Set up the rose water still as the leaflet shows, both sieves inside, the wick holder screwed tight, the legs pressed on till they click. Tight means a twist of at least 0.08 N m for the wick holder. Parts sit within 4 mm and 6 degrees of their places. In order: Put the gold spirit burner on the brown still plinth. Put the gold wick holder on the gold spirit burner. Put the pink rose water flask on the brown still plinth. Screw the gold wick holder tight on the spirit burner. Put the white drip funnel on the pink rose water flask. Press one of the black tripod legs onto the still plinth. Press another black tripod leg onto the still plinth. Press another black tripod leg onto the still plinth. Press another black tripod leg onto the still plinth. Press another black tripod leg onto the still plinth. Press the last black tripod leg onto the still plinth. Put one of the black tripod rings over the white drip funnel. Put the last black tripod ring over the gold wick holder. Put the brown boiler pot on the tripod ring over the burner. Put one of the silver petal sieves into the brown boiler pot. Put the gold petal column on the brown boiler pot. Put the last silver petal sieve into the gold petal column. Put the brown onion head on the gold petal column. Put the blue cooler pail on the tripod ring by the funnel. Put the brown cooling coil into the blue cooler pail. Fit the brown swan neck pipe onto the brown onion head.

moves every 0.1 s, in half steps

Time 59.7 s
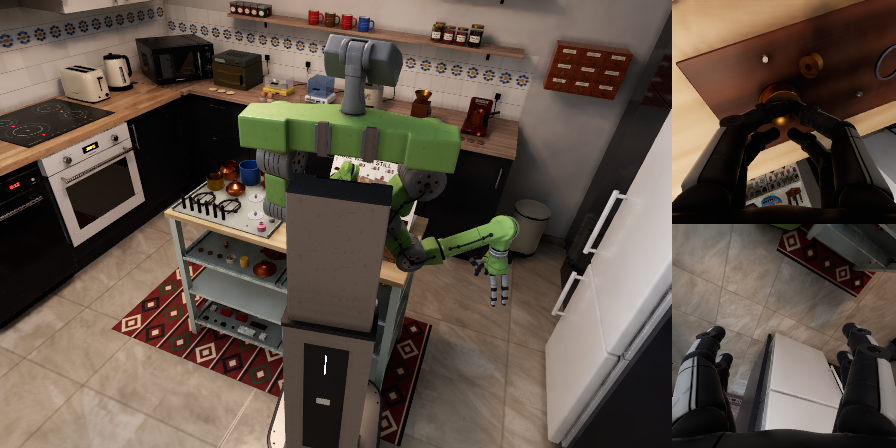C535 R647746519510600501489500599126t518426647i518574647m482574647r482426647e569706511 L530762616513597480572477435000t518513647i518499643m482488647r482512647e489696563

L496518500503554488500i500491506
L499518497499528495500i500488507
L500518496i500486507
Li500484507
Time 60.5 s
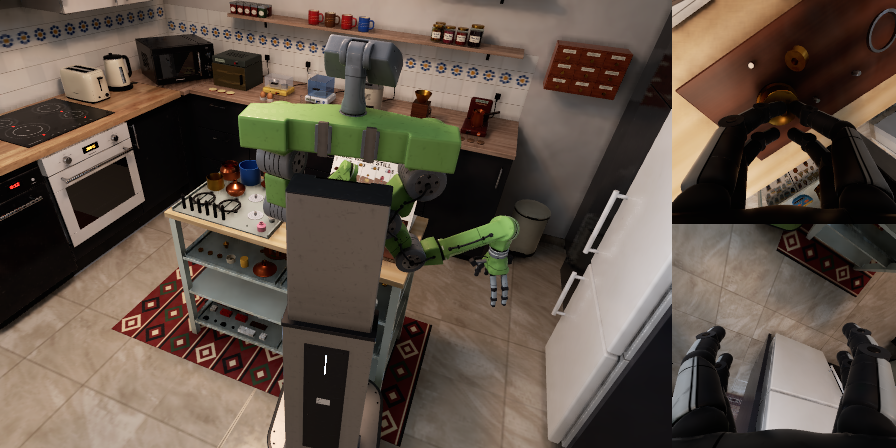C535 R647746519510599501489500599126t518426647i518574647m482574647r482426647e569705511 L530761616514597478558474423003t518513647i518494645m482488647r482512647e489695564

Lt500509500i500465505m500490500r500509500
Lt500511499i500462503m500489500r500511499
Li500462502
Lt500504500i500467501r500505500
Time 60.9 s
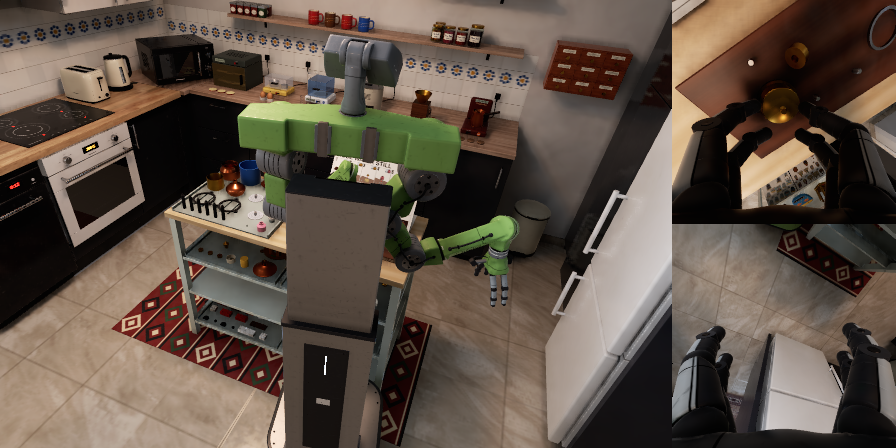C535 R647746519510599501489500599126t518426647i518574647m482574647r482426647e569705511 L529762616513597478558474423047t518523646i518460648m482477647r482522646e489695563

L503512502499500502500i500494500
L505492503i500515499
L503468502i500522499
L498456503502492501500
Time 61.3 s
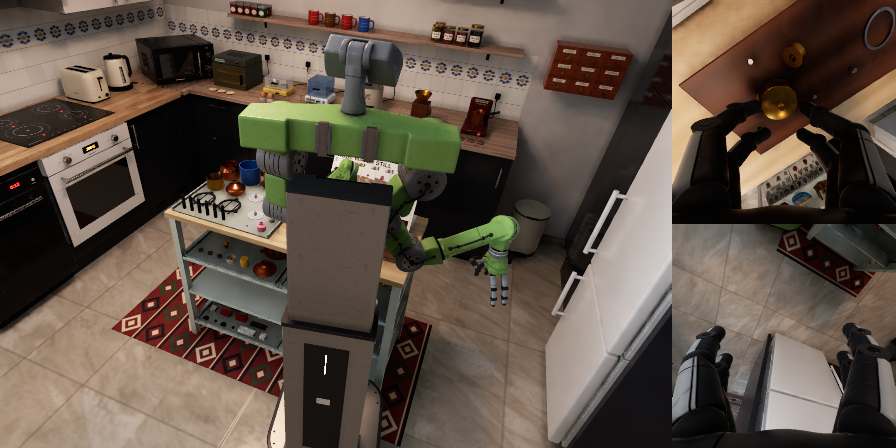C535 R647746519510600501489500599126t518426647i518574647m482574647r482426647e569705511 L530757616513597478558475423038t518524647i518470647m482477647r482524647e488695563

L490458505503478502500i500509499
L480466506506460506500t500505500i500499500m500494500r500505500
L475470506508444507500
L463472508508436507500m500495500
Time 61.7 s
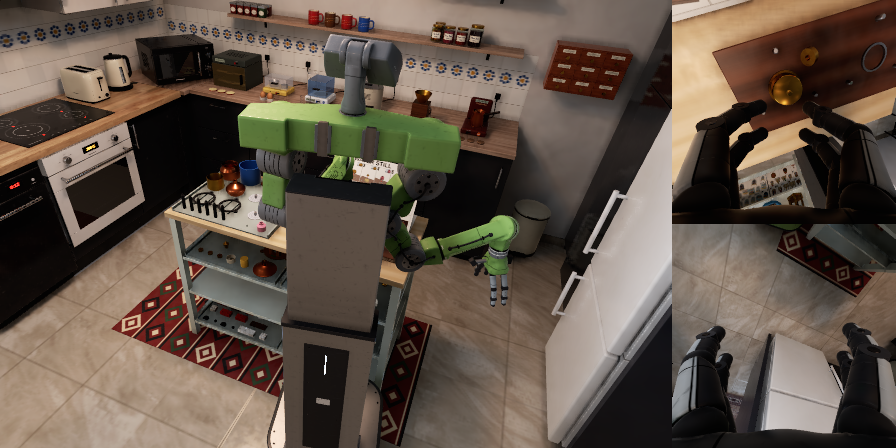C535 R647746519510599501489500599126t518426647i518574647m482574647r482426647e569705511 L525749617515598488580481444040t518528647i518472647m482472647r482528647e485695558

L440474510508434507500i500498500
L416478515506436509500r500501500
L398484518499438509500
L387486520493440508500
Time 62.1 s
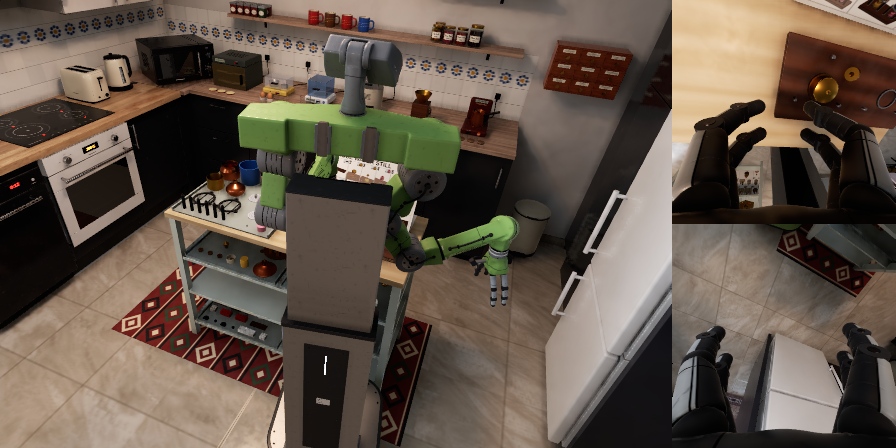C535 R647746519510599501489500599126t518426647i518574647m482574647r482426647e569705511 L506744619514599497598486486042t518529647i518471647m482471647r482529647e478697551

L382490522493444508500
L379494522493448508500
L376500518493450508500
L375504517493450508500
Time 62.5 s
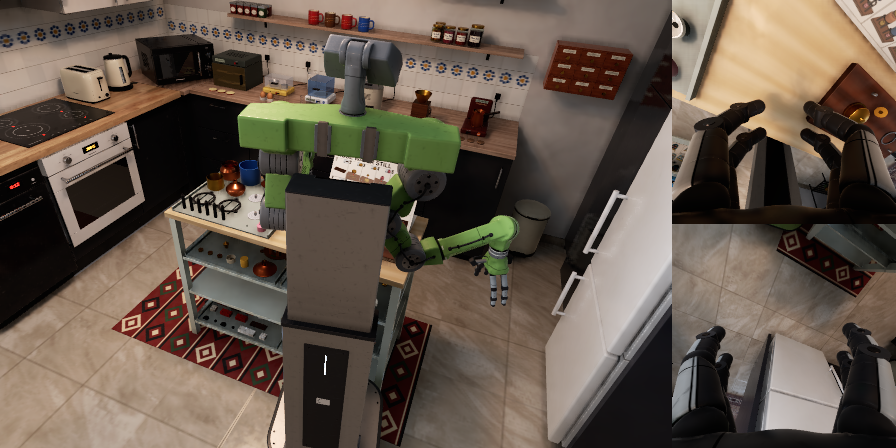C535 R647746519510600501489500599126t518426647i518574647m482574647r482426647e569705511 L480742623511599497597489524042t518529647i518471647m482471647r482529647e472696551

L376510516493448508500
L375518513495444509500
L376526507498442511500
L383536504499440513500
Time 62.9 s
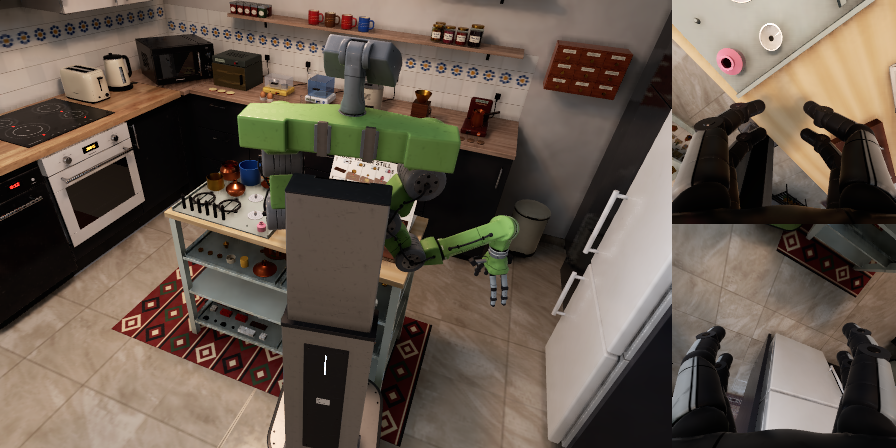C535 R647746519510599501489500599126t518426647i518574647m482574647r482426647e569705511 L454746624507600499580495560042t518529647i518471647m482471647r482529647e466696553

L391542502499438513500
L406546501500442512500
L423546500501456510500
L446546500500472507500
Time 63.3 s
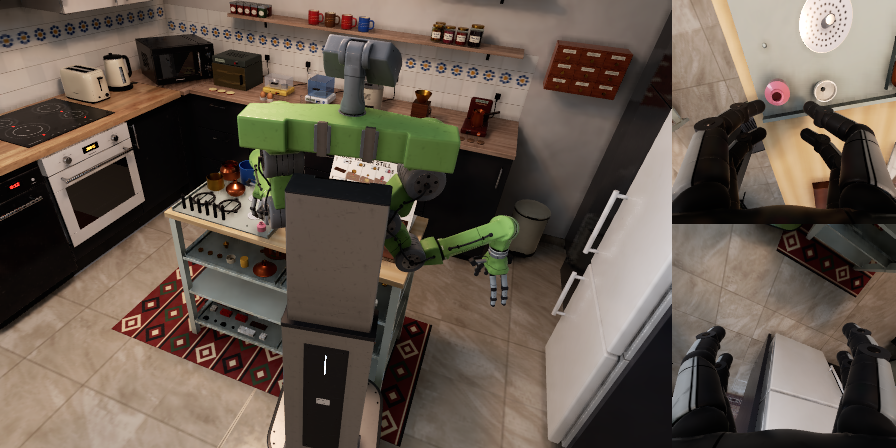C535 R647746519510599501489500599126t518426647i518574647m482574647r482426647e569705511 L436754624501600500553499585042t518529647i518471647m482471647r482529647e461700554

L468546502
R503504502 L486540503501496503500
L496524502
hold
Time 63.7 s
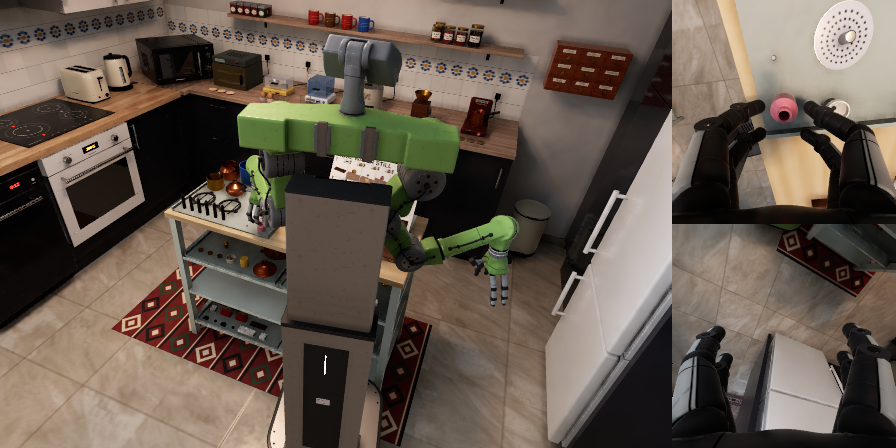C535 R647746519510599501489500599126t518426647i518574647m482574647r482426647e569705511 L432760624500600500549500587042t518529647i518471647m482471647r482529647e460703554

hold
hold
hold
L502502501
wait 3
L502514504
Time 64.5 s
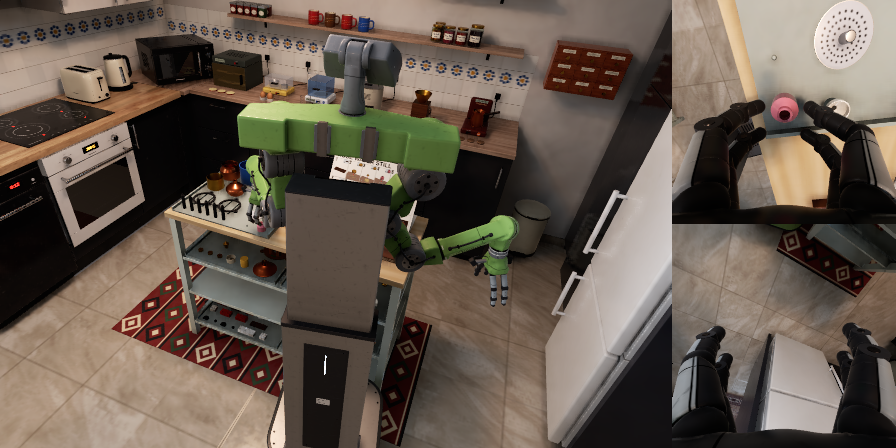C535 R647746519510599501489500599126t518426647i518574647m482574647r482426647e569705511 L432760624500600500549500587042t518529647i518471647m482471647r482529647e460703554

L503528502
L503538502
L503540502
L503536502
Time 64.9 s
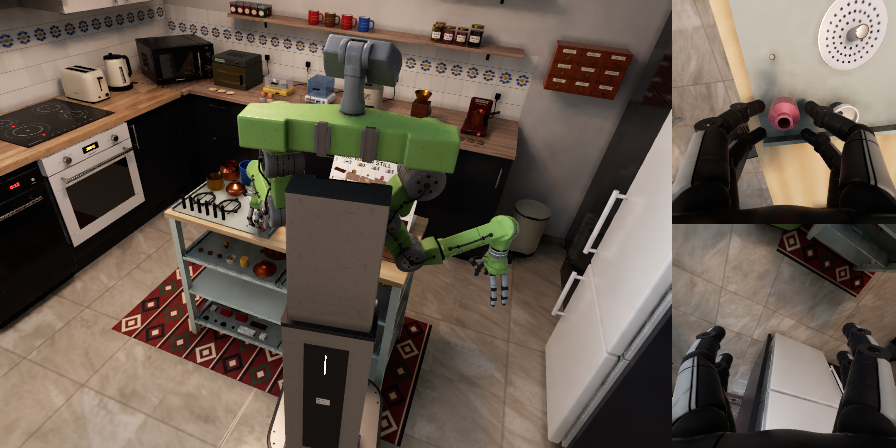C535 R647746519510599501489500599126t518426647i518574647m482574647r482426647e569705511 L433766624500600500550500587042t518529647i518471647m482471647r482529647e460704554

L502530501
L501516503
hold
L502502504
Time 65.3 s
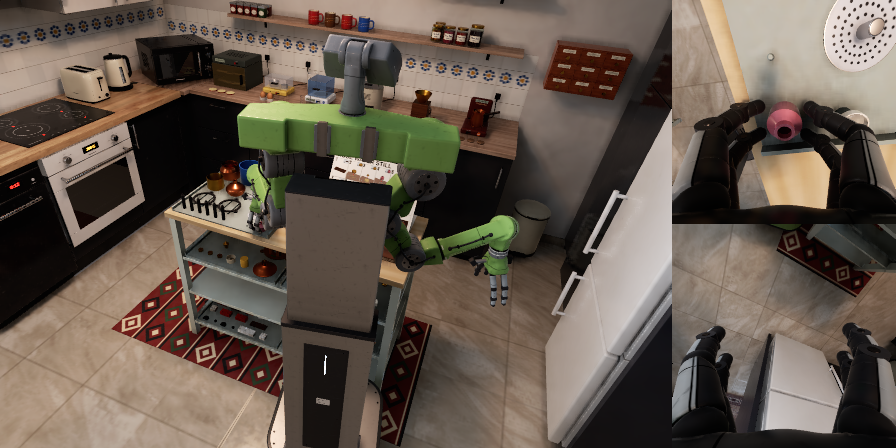C535 R647746519510599501489500599126t518426647i518574647m482574647r482426647e569705511 L433770624500600500549500587042t518529647i518471647m482471647r482529647e460705554

Lt500497500i500503500m500503500r500497500
Lt500491500i500509500m500509500r500491500
Lt500487500i500512500m500512500r500488500
Lt500487500i500513500m500512500r500488500
Li500512500m500512500r500488500
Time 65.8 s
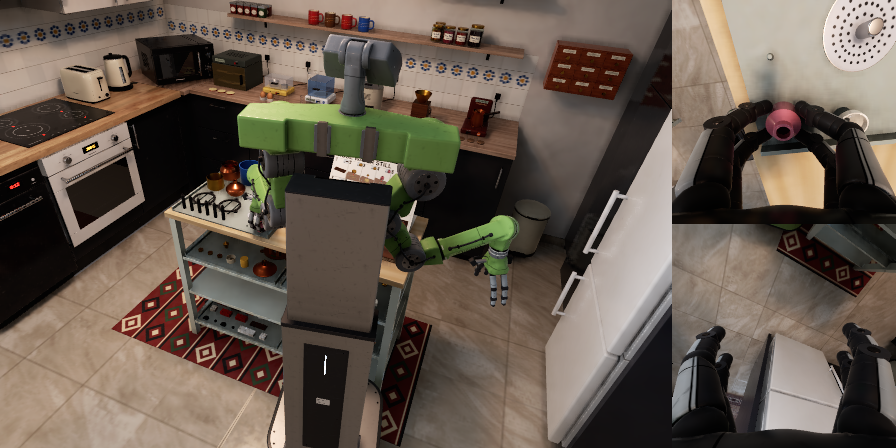C535 R647746519510599501489500599126t518426647i518574647m482574647r482426647e569705511 L433770624500600500549500587022t518518647i518481647m482480647r482519647e460705554

Lt500496498i500506498m500506498r500494498
Lt500491495i500514493m500515493r500486493
Lt500490494i500515492m500516492r500485492
Lm500514493
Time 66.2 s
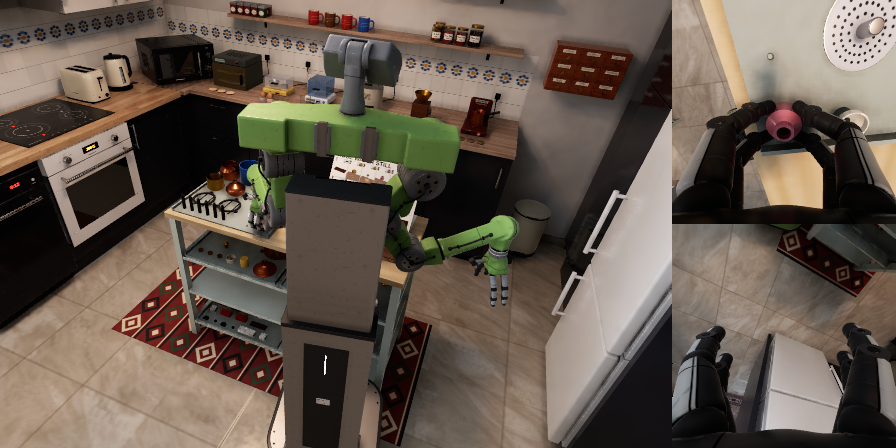C535 R647746519510599501489500599126t518426647i518574647m482574647r482426647e569705511 L433770624500600500549500587017t519516646i518483646m482484646r482517646e460705554

Lm500512495
Lt499492497i500513495
hold
hold
R510500525t500505500i500495500m500495500r500505500
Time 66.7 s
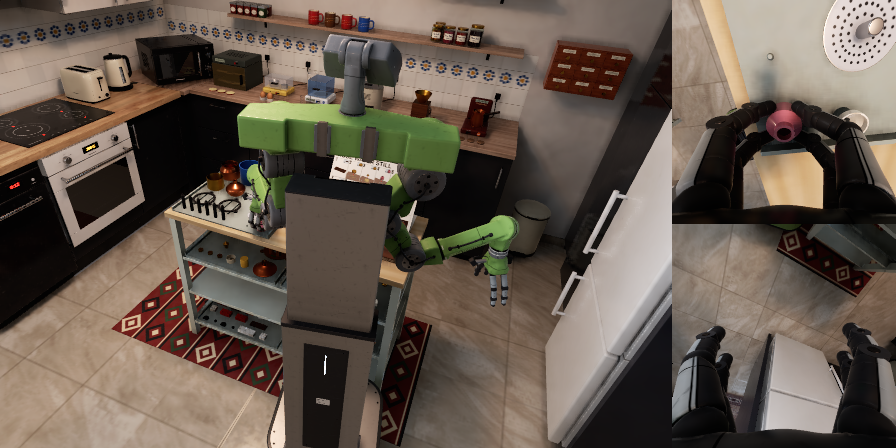C535 R647746519510599501489500599126t518426647i518574647m482574647r482426647e569705511 L433770624500600500549500587016t519515645i518484646m482484645r482517646e460705554

R518496548500496500500t500511500i500489500m500489500r500511500
R526492565500478500500t500512500i500489500m500489500r500512500
R530492574500458500500t500510500i500489500m500489500r500511500
R535490592503444499500t500507500i500489500m500489500r500511500
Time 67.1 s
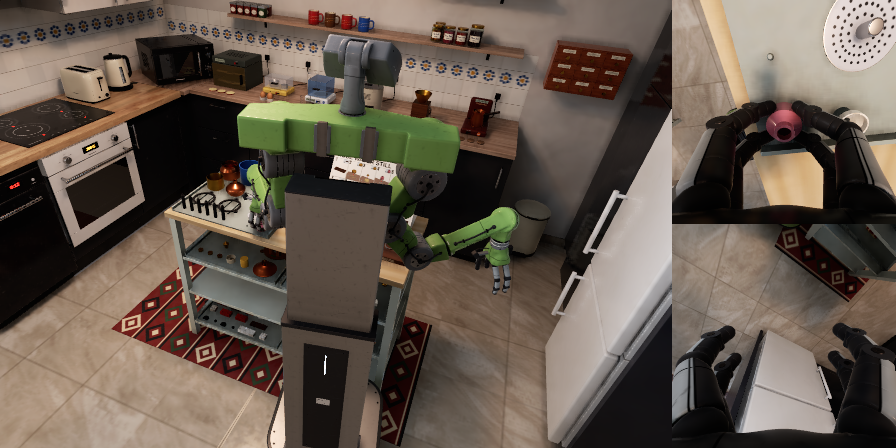C535 R651744531510599502475500597107t518439647i518562647m482562647r482439647e575705513 L433770624500600500549500587016t519515646i518484646m482484645r482517646e460705554

R538486607503438499500t500505500i500489500m500489500r500511500
R533484619503438499500t500505500i500489500m500489500r500511500
R520484625503438499500t500506500i500489500m500489500r500511500
R497488620503436499500t500507500i500489500m500489500r500511500
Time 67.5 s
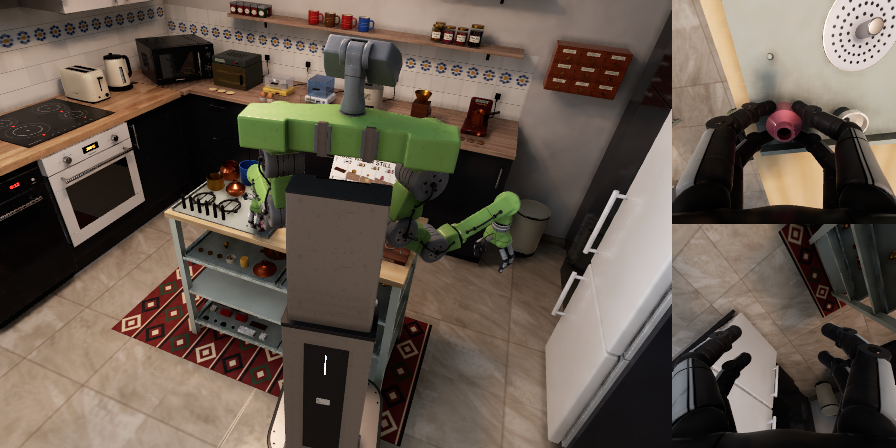C535 R656740554508599507436500577087t518446647i518549647m482549647r482452647e587701521 L433770624500600500549500587016t519515646i518484646m482484645r482517646e460705554

R478490613503434499500t500508500i500489500m500489500r500511500
R456492602501434498500t500509500i500489500m500489500r500511500
R443494594498434499500t500509500i500488500m500488500r500512500
R427498585497434501500t500509500i500489500m500489500r500511500
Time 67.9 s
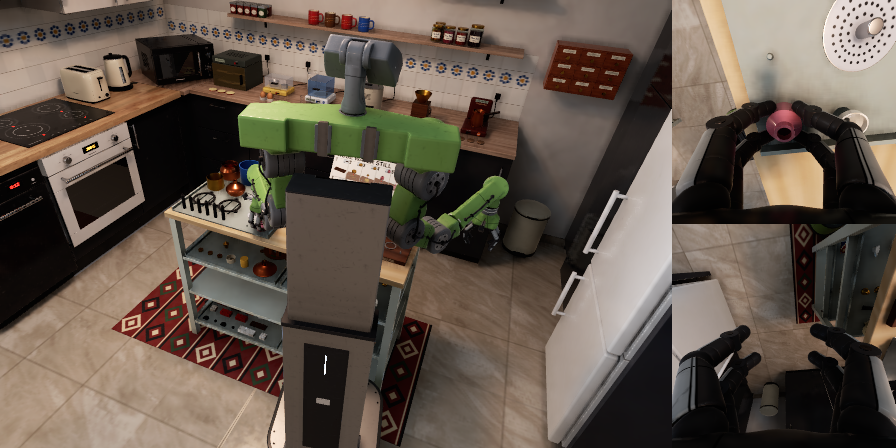C535 R648738576505599509408501539063t518456647i518536647m482536647r482465647e589698527 L433770624500600500549500587016t519515646i518484646m482484645r482517646e460705554

R416498580497434501500t500509500i500494500m500494500r500506500
R405502576497434501500t500512500i500496500m500496500r500504500
R400502572497436501500t500503500i500494499m500494499r500506499
R396502568497438501500t500512497i500480494m500480494r500520494
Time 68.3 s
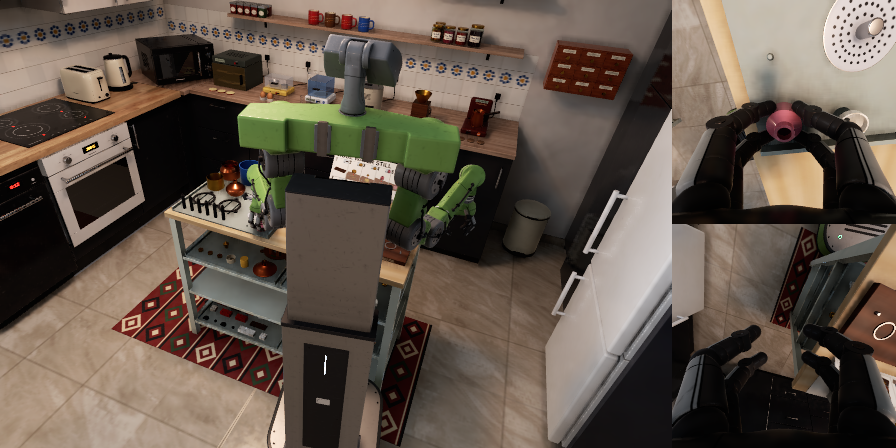C535 R628737591501600507400502493044t518468647i518528647m482528647r482472647e584696531 L433770624500600500549500587016t519515646i518484646m482484645r482517646e460705554

R393504564497438501500t500504500i500499500m500499500r500500499
R391506560497440501500t500510498i500493498m500493498r500507498
R390508557497444501500t500499501i500510503m500510503r500490503
R388508553499448502500i500507501m500507501
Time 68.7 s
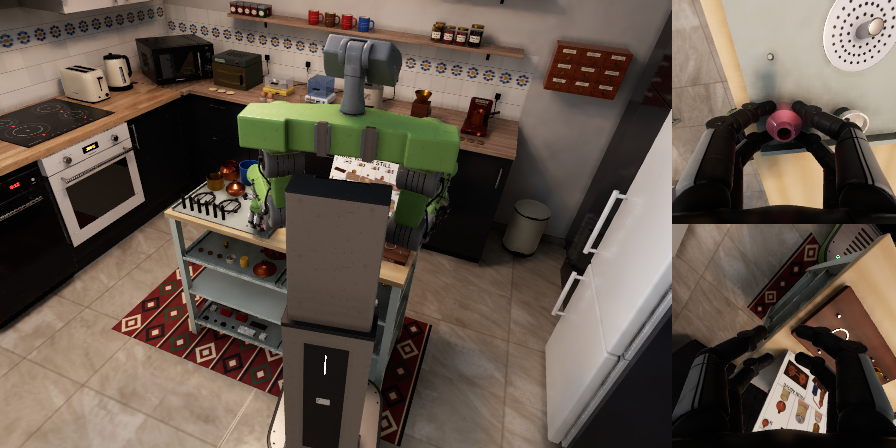C535 R605737603499600504412502452029t518475646i518520645m482521645r482479645e578695535 L433770624500600500549500587016t519515646i518484646m482484645r482517646e460705554

R385508550501448503500t500497501
R383510546501448503500
R383512541501448503500
R383520539501446503500
